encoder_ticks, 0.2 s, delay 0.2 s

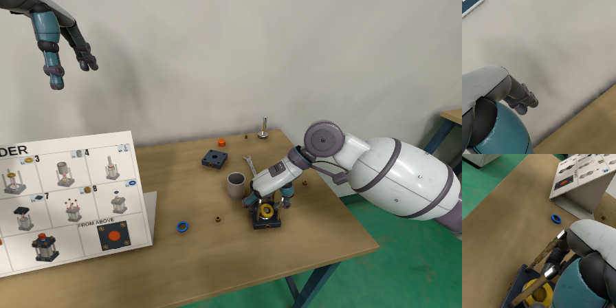R joints 75 53 -47 119 93 -77 -39, 573 -142 888, -1 0 -100, -4 100 1, 21, tips 25 30 134, 25 85 135, 9 56 79. L joints 99 41 -24 106 53 -116 31, 741 306 1233, 0 0 -100, -100 0 0, 119, tips 21 14 152, 30 -130 154, 6 -130 154. Torso joints 399. Base. Camera 234 -8 1362, 79 -7 -61, -9 -100 0
2905,2653,1518,3401,3110,1176,1607,21,25,30,134,25,85,135,9,56,79,3180,2514,1779,3249,2653,733,2404,119,21,14,152,30,-130,154,6,-130,154,399,0,0,2048

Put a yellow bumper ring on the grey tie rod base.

2904,2654,1519,3401,3110,1177,1605,30,25,24,134,24,95,135,9,55,88,3180,2514,1779,3249,2653,733,2404,119,21,13,152,30,-130,154,6,-130,154,399,0,0,2048
